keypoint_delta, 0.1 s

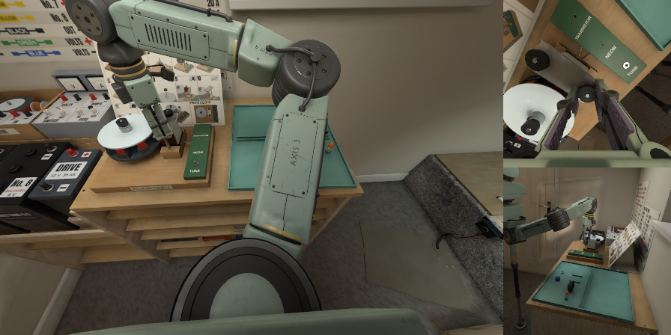R -256 321 394, 0 100 0, 64 0 -76, 27. Base. Head -3 52. Camera 468, 0 78 62, 100 0 0

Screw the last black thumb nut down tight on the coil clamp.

R499500501521500500479500500 B500500500 E501499
